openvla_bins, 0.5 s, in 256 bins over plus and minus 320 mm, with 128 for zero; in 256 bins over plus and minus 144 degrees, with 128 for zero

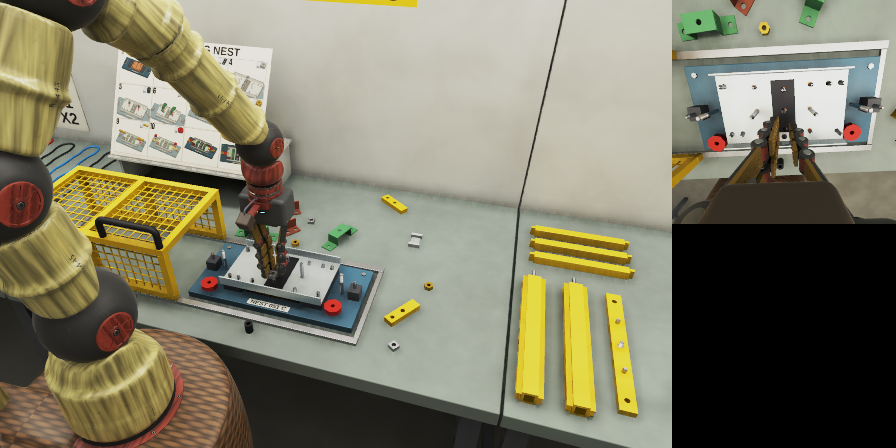R -124 84 1068, 2 80 60, 95 17 -27, 15. Camera 1603, -2 -80 -60

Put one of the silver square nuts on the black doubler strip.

128 134 132 128 128 128 16
